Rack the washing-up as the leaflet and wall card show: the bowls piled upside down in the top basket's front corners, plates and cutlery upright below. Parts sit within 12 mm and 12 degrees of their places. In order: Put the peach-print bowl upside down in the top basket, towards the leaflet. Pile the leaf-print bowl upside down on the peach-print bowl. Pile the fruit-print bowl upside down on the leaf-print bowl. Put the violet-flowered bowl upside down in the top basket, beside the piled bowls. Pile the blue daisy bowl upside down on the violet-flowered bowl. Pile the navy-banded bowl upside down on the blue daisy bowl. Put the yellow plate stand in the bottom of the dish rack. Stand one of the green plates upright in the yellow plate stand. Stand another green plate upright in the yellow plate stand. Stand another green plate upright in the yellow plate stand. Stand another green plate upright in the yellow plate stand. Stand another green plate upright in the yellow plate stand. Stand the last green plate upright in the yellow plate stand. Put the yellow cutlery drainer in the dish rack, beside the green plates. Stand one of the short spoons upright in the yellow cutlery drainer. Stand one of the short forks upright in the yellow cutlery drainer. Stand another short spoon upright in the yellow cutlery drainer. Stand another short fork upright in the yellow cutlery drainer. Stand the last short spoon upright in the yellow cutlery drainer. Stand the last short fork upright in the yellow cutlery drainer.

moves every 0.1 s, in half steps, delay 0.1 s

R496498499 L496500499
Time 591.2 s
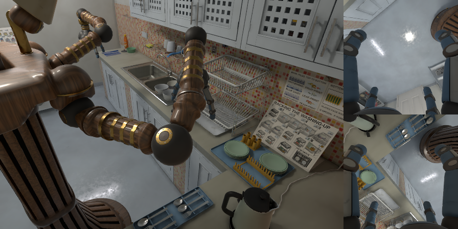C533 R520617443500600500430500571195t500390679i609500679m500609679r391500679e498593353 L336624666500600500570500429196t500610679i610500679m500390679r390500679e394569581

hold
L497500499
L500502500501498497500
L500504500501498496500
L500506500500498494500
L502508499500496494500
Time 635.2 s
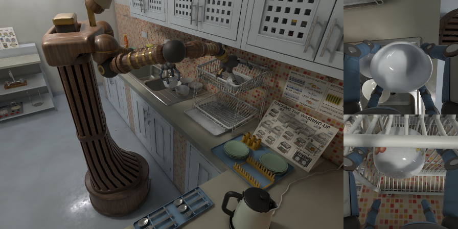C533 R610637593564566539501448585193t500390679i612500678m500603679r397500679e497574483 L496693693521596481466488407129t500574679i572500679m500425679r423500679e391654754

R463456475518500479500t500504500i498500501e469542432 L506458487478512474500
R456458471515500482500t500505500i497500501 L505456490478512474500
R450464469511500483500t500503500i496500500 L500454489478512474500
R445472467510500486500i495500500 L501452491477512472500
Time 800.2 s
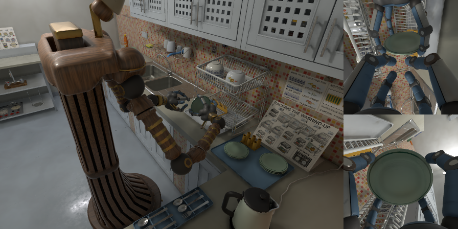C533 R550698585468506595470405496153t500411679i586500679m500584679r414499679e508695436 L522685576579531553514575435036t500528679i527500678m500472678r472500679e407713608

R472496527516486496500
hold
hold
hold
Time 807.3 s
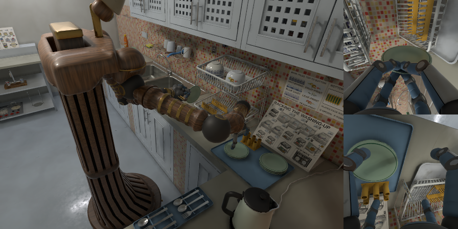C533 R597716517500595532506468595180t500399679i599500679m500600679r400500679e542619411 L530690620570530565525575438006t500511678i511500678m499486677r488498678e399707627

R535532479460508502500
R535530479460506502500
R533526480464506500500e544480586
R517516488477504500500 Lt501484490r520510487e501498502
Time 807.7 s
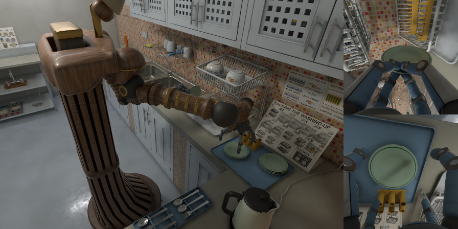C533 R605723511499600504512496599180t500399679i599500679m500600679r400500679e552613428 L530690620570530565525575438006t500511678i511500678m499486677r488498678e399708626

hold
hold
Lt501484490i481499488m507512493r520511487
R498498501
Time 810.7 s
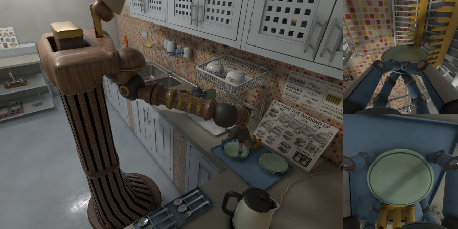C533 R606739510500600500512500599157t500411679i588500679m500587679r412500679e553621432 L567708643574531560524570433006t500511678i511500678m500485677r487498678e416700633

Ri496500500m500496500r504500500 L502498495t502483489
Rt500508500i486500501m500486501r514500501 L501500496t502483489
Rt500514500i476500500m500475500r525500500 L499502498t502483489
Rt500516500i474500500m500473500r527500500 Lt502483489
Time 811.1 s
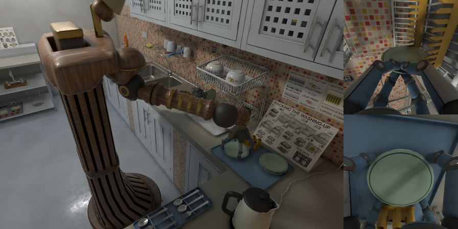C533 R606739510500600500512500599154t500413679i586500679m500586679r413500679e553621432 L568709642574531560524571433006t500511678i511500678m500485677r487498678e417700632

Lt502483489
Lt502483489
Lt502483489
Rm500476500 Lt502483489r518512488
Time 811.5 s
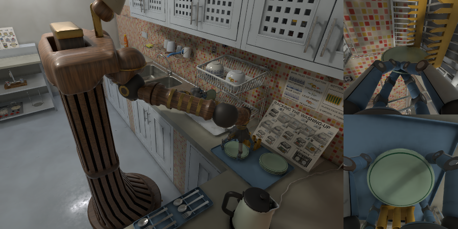C533 R606739510500600500512500599147t500414679i582500679m500581679r415501679e553621432 L568709642574531560524571433006t500511678i511500678m500485677r487498678e417700632

Rt500515501i480501500m499481500 Lt502483489
Rt500519499i480500499m499483499r527497498 Lt502483489
Lt502483489
Lt502483489
Rt500517499m499482499r526496498 Lt502483489
Lt502483489
Ri481499499r526495498 L497498499t502483489
Rt500513500i485499500m499487500r520496499 Lt502483489
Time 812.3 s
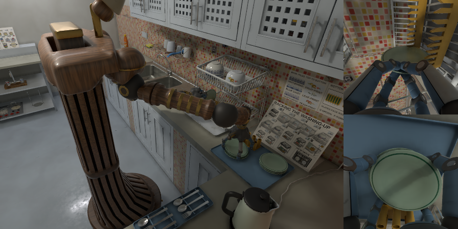C533 R606738510500600500512500599139t500417679i577500678m500575679r419501679e553621432 L567709642574531560524571433006t500511678i511500678m500485677r487498678e417700632

R497502499t500504500i495500500m500496500r507499500 Lt502483489
R497500497t500499500i500500501m500501500r499500500 Lt502483489
Rt500499500i501500500m500502500r499500500 Lt502483489
R497494499t500499500i502500500m500502500r499500500 Lt502483489
R496470499t500499500i503500500m500502500r499500500 Lt502483489i482499489m507511494
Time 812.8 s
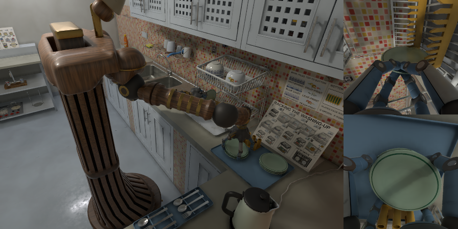C533 R606738510500600500512500599143t500414679i579500678m499577679r416501679e553621432 L568709642574531560524571433006t500511678i511500678m500485677r487498678e417700632

R494444502t500496500i507500500m500507500r495500500 Lt502483489
R494434502t500490500i515500500m501517500r488499500e500462494 Lt502483489
R494438502t500486500i519500500m501521500r483499500e501464497 Lt502483489
R496462501t500488500 Lt502483489
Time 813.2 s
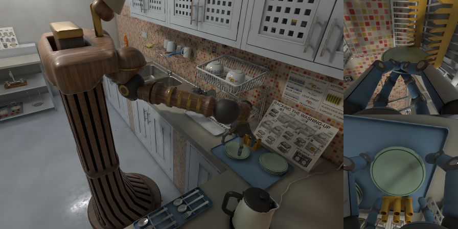C533 R605725510500600500512500599167t500405679i593500679m500592679r405500679e553613429 L567709642574531560524571433006t500511678i511500678m500485677r487498678e416699632

R498490501m500508500r494500500 Lt503483489
Rt500498500i502500500r500500499 Lt503483489
Rt500501500 Lt503483489
Rt500502500r501500500 Lt503483489
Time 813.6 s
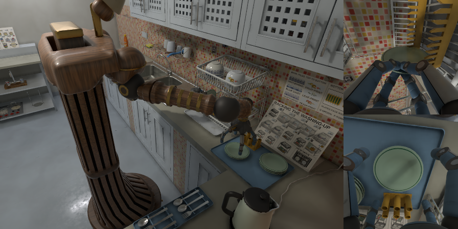C533 R606725510500600500512500599182t500399679i600500679m500600679r400500679e553612429 L568709642574531560524571433006t500511678i511500678m500485677r487498678e417700632

Lt503483489
R497494499 Lt503483489
Lt503483489
Lt503483489
Lt503483489
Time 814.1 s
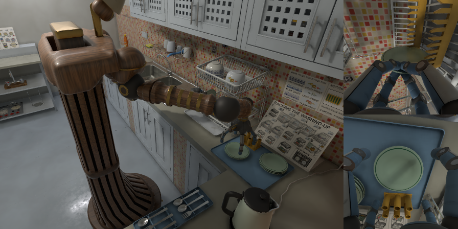C533 R606724510500600500512500599180t500400679i600500679m500600679r400500679e553612429 L568709642574531560524571433006t500511678i511500678m500485677r487498678e416700632

R496496501 Lt503483489
Lt503483489
R499508496 Lt503483489
R501530491 Lt503483489
R499546492 Lt503483489
R499552496e504536516 Lt503483489
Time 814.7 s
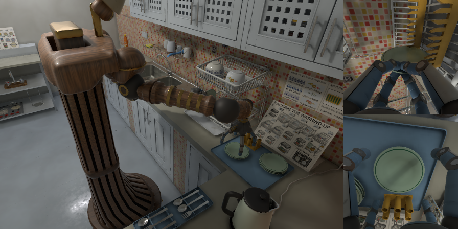C533 R606729508500600500512500599180t500400679i600500679m500600679r400500679e552616429 L567709642574531560524571433006t500511678i511500678m500485677r487498678e416700632

R497546499e504528516 Lt503483489
R498530501 Lt503483489
R496516501 Lt503483489
R497506499 Lt503483489
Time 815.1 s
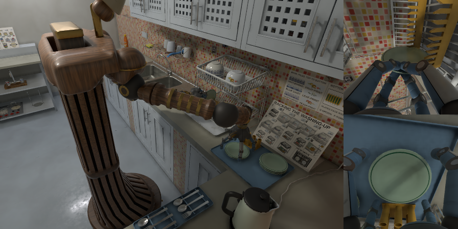C533 R606738508500600500512500599180t500400679i600500679m500600679r400500679e553621431 L568709642574531560524571433006t500511678i511500678m500485677r487498678e417700632

Lt503483489
Lt503483489
Rt500505500i495500500m500495500r504500500 Lt503483489
R498496501 Lt503483489
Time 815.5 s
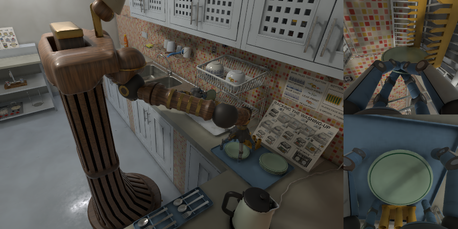C533 R606739508500600500512500599179t500401679i599500679m500599679r401500679e553621431 L568709642574531560524571433006t500511678i511500678m500485677r487498678e417700632

Ri495500500m500495500r504500500 Lt503483489
Rt500502500i495500500m500495500r504500500 Lt503483489
Rt500502500i495500500m500495500r504500500 Lt503483489
Rt500502500i494500500m500495500r504500500 Lt503483489
Rt500503500i494500500m500495500r504500500 Lt503483489
Rt500503500i494500500m500495500r505500500 Lt503483489
Rt500503500i494500500m500495500 Lt503483489
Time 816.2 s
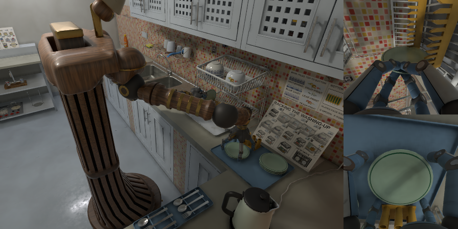C533 R606738508500600500512500599159t500409679i587500679m500588679r410500679e553621431 L568709642574531560524571433006t500511678i511500678m500485677r487498678e417700632

Rt500504500i494500500m500495500r505500500 Lt503483489
Rt500504500i499500500m500499500r499500500 Lt503483489
Rt500504500r499500500 Lt503483489
Rt500502501i493500501m500493501r506500501 Lt503483489
Rt500508501i483500501m500483501r517500501 Lt503483489m507512493
Rt500515501i473500500m500473500r526500500 Lt503483489i482498489
Rt500517500i472500499m500473499r527500500 Lt503483489
R497498499i473501499 Lt503483489
Rr526501500 Lt503483489
R497500499 Lt503483489
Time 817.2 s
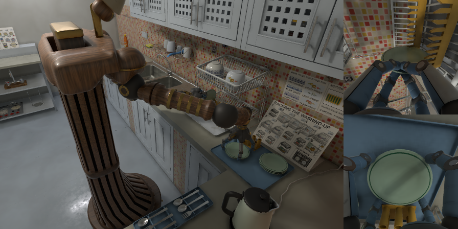C533 R606738508500600500512500599153t500413679i584500679m500585679r412500679e553621431 L567709642574531560524571433006t500511678i511500678m500485677r487498678e417700632

R497498499 Lt503483489
Lt503483489
R500500500 Lt503483489
Lt503483489
Lt503483489
Lt503483489
Lt503483489
Lt503483489
R496492499 Lt501491495i491499495m504506497r510504495
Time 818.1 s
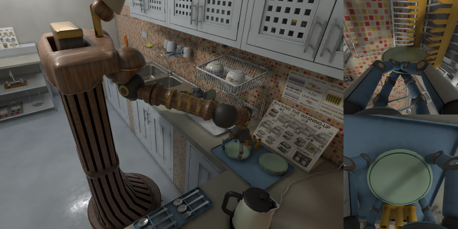C533 R607738508500600500512500599153t500413679i584500679m500585679r412500679e553621431 L568709642574531560524571433006t500511678i511500678m500485677r487498678e417700632

R496480499m501474499 L498496501t500501500i499500500m500501500r501500500
R496456499 Li501500500m500499500r499500500
R492430503502500499500e501458491 L496498499t500502500i502500500m500498500r498501500
R486422509508500499500 L495500498t500501499i502499499m501498499r498501499
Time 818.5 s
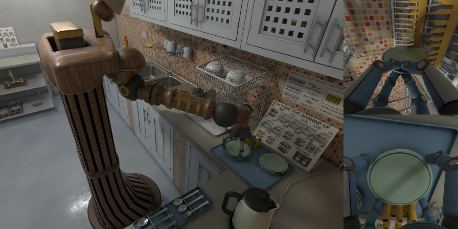C533 R606730508500600500512500599153t500413679i584500679m500585679r412500679e552615428 L568709642574531560524571433010t500513679i513501679m499484678r486497679e417700632

R483434512513498500500 L495498498t500502499i503500499m501497499r497501499
R478452516521494499500 L489494493t500508500i508500500m501492500r493502500e499492498
R473468525529492498500 L480492486t500508500i509500500m501492501r493502500e492498496
R470476530533492498500 L466486472i506500501m500495502r495502501e483510489
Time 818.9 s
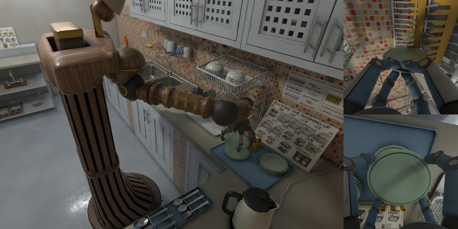C533 R602719512502599516508484598153t500413679i584500679m500585679r412500679e547613418 L566708640574531560524571433023t500519678i519500678m500477678r480499678e415700632

R469478532536492500500 L449480455t500502500m500499501r499501500e474518482
R470476534538492499500 L440474441502502499500t500501501i502500501r499501501e470520477
R468478535538492499500 L437474427503502501500m500502500r499500500e471522474
R466478536538492499500 L441474419503502501500t500502500i502500500m500501500r498500500e479520471
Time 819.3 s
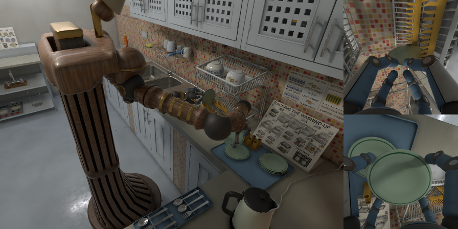C533 R595714521500591542502458591153t500413679i584500679m500585679r412500679e539623407 L554703627575531558523571433026t500522679i522500679m500476679r478500679e408705627

R469478537537492497500 L445470420503504501500e486516473
R469482537537492497500 L447470419t500502500i502500500m500499500r498500500e490514474
R467484533538492499500 L447470419503502501500e497512474
R465484534538492499500 L448470417503504501500t500502500i502500500m500498500r498500500e501512472
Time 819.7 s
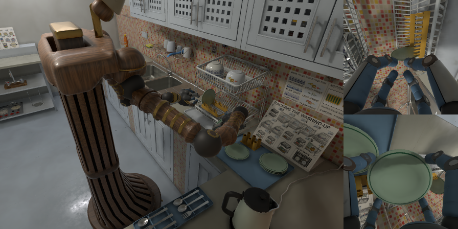C533 R589709529498576565495435576153t500413679i584500679m500585679r412500679e529638400 L542696609577530556520572434028t500524679i524500679m500476679r476500679e404708621

R463482539537490497500 L448466417501504502500m500498500e506512470
R459482547535488496500 L444464416503504501500t500502500i502500500m500497500r498500500e507512468
R458484554533488497500 L440466416503504501500m500498500e507512466
R454486561533488498500m502474499r526502500 L437468414503504501500t500502500i502500500m500498500r498500500e509514461
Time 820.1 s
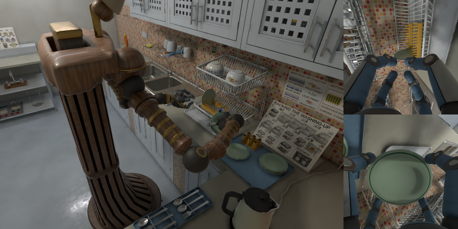C533 R580705540493556583488417555153t500412679i584500679m500585679r412500679e519657401 L530689590579530554517573434033t500526679i526500679m500474679r474500679e404711616

R451488565535486496500 L440468411503504501500r498500500e511516449
R448490568532486495500 L453476430m500499500e509514454
R446490573530484495500 L477488466
R443490578530482495500e477580566 L494498494500500500500
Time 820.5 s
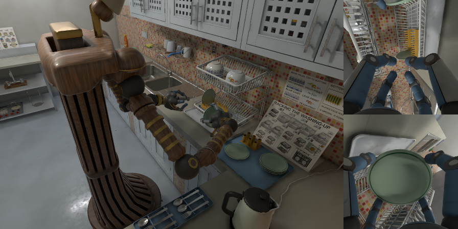C533 R569702555485534593480407531153t500412679i585499679m501585679r412500679e513676411 L521684575580530552515574435035t500528679i527500679m500473679r472500679e406713608

R440490586531482493500e479574571
R437488589530482494500e483566576
R437484589530482494500e488560583
R436486587530482494500e491554586
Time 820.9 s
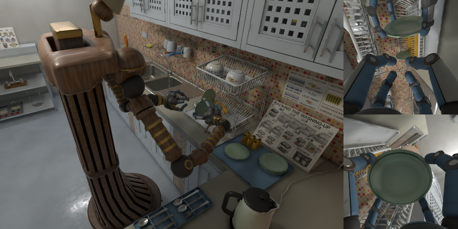C533 R556699575472514595472404506153t500412679i585499679m501585679r412500679e509691427 L521684576580530552514574434035t500528679i527500679m500473679r472500679e406713608

R436490587530482494500m501474499r526500500e492548588
R450494567521486494500
R475496530510494498500
hold
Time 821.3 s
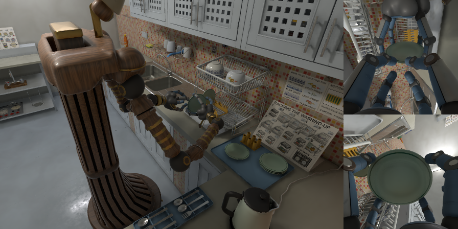C533 R546698589462500593469406487153t500412679i585499679m501585679r412500679e507698441 L521684576580531552514574434035t500528679i527500679m500473679r472500679e406713608

hold
hold
hold
R497500503
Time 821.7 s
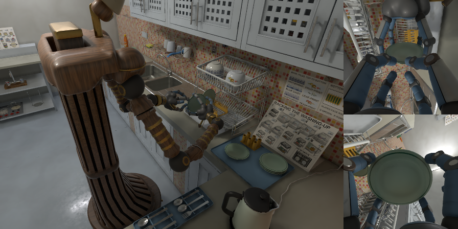C533 R546697588463500593469406487153t500412679i585499679m501585679r412500679e507698441 L521684576580530552514574435035t500528679i527500679m500473679r472500679e406713608

hold
L496498501
R498498501
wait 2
L517506517
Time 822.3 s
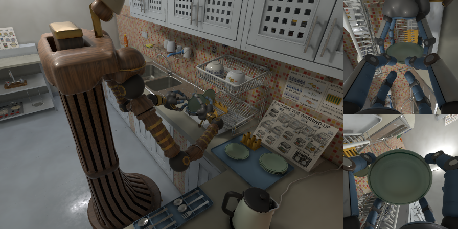C533 R546698589463500593470406487153t500412679i585499679m501585679r412500679e507698441 L521684576580530552514574435035t500528679i527500679m500473679r472500679e406713608

L536514534502500499500
L542516538
L535512532
Ri473502499m500474499r526500500 L517506517500502500500
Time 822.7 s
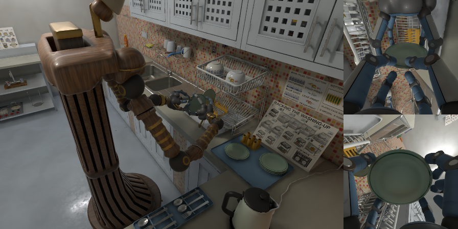C533 R546698589463500593470406488153t500412679i585499679m501585679r412500679e507698441 L529687583579530553515575435035t500528679i527500679m500473679r472500679e406712610

R496498499 L502500506
L496498501
Lt500497500i497500500m500502500r503500500
Lt500495500i495500500m500505500r505500500
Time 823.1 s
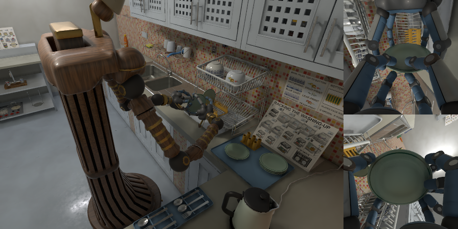C533 R546698589463500593469406488153t500412679i584500679m500585679r412500679e507698441 L531688584580530552514575435035t500527679i527500679m500473679r472500679e406712611

hold
Lt500495500i495500500m500505500r505500500
Lt500495500i495500500m500505500r505500500
Lt500495500i495500500m500505500r505500500
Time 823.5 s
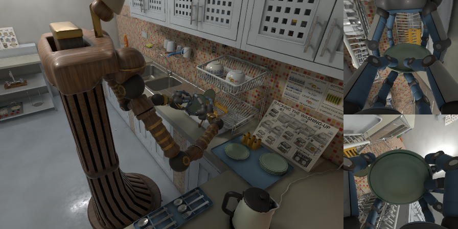C533 R546698589463500593470406488153t500412679i584500679m500585679r412500679e507698441 L531688584580530552514575435024t500522679i522500679m500478679r478500679e406712612

Lt500495500i495500500m500505500r505500500
Lt500495500i495500500m500506500r506500500
Lt500495500i494500500m500500499r506500500
Lt500495500i494500500r506500500
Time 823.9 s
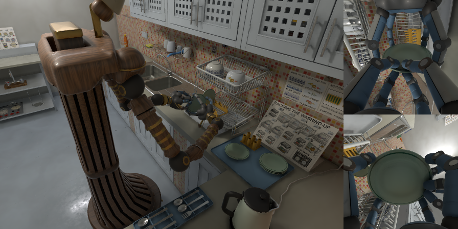C533 R546698589463500593470406487153t500412679i584500679m500585679r412500679e507698441 L531688584580530552514575435014t500515679i516500679m500482680r483500680e406712612

Li494500500r501500499
Lt500500499i494500500
Lt500501499i493500499
Lt500493497i491500495m501507497r512501495
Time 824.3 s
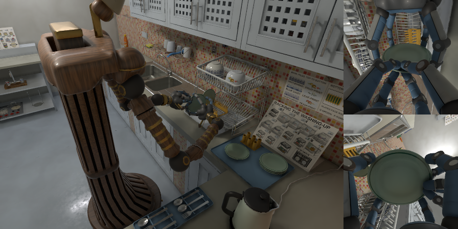C533 R546698589463500593470406487153t500412679i584500679m500585679r412500679e507698441 L531688584580530552514575435014t500514679i511500681m499480679r483499680e406712612

L499500503t500487494i484500489m501515492r520501490
Lt500483490i477500483m501522487r527501484
L497500503m501519488r524502485
Lt500486491m502517490
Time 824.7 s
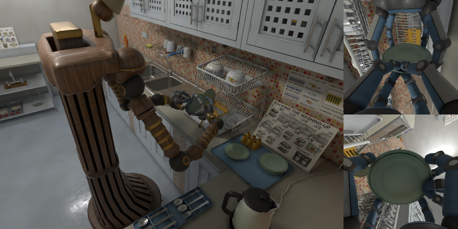C533 R546698589463500593470406487153t500412679i584500679m500585679r412500679e507698441 L531688584580530552514575435007t500510678i510499679m498484677r487497679e406712612

Lt500488494i482501488m503514493r519504489
Lt500491495i485501491m503510495r516504491
hold
Lt500490494i483501489m504510494
L497500503
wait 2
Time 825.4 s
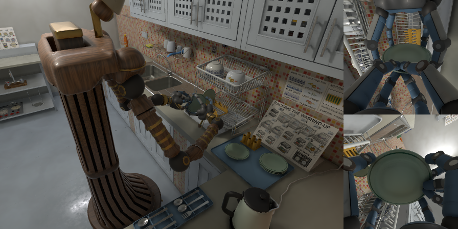C533 R546698589463500593469406488153t500412679i584500679m500585679r412500679e507698441 L531688584580530552514575435007t500511678i510500679m498484677r487497679e406712612

Lt500488492i480502487m505514492r520505488
L498498501t500489494i483502489m505511494r517505490
Lt500488492i480502487m505513492r519505488
Rt501517500i473500499m501475499r526502500 Lt500490494i484502490m505510494r516505490
Lm505510495r516505491
Rt501513501i478500500m501480500r521501501 Lt500488493i482502488m506512493r518505489
R497498499499498498500t500505501i492500501m500492501r508500501 Lt501486492i479502486m506514492r520505487
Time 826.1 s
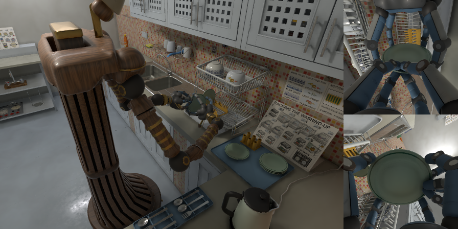C533 R546698589463500593470406488153t500412679i584499679m501585679r412500679e507698441 L531688584580530552514575435007t500511678i510500679m499484677r487498679e406712612

Rt500499500i500501500m500501500r500499500 Lt500488493i481502488m506512493r518506489
R497498497501498497500t500499500i501501500r499500500 Lt501486492m506513492r520506487
R498500494t500499500i502500500m500502500r498500500 Lt501485491i479502486m506515491r522506486
R510498469t500498500i502500500m500502500r498501500 L499500503t501485491
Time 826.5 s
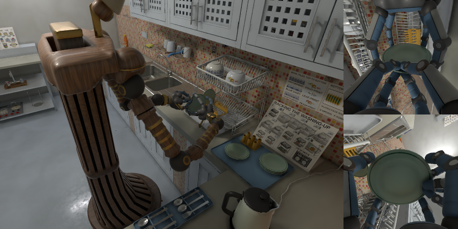C533 R546698588462500592469406487156t500410679i586500679m500586679r410499679e508698441 L531688584580530552514575435006t500511678i510500679m499485677r487498679e406712612

R525498440497502499500t500495500i506500500m500506500r496500500e496490465 Lt501489494i485501491m505509496r516506491
R529502432487508498500t500491500i511500500m500511500r490500500e503474444 Lt501489494m505507496r515506492
R525510440473512497500t500491500i512500500m500512500 L497496499t501489494
R524512444467516497500t500494500r494500500 Lt501489493i482501489
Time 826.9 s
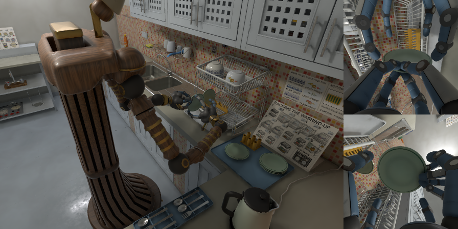C533 R551699576466507594468406495171t500404679i594500679m500594679r403499679e507693430 L531688585580530552514575435006t500511679i511501679m500485677r488498679e406712612

R523512447467516497500t500498500e522442426 L496500508
R523514445466516495500 L500500534500494500500
R522516443464516496500 L506500564500488500500t501488493m505507496r514507491
R519514442465518498500 L509500578500486500500
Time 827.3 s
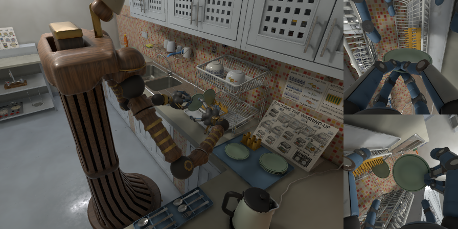C533 R558703564479532592467409524180t500400679i599500679m500600679r400499679e511679413 L532688590578530555516575436007t500511678i511501679m500485677r488498679e405711613

R519514442467518497500e529416440 L508500580499486498500e498494518
R521512441466516495500 L507502578499486498500t501488493i481501488r515508491e501492519
R524510442464516496500 L508502576500486500500t501488493
R525512446465516498500 L504500547500492500500t501487492m505508495r516508490
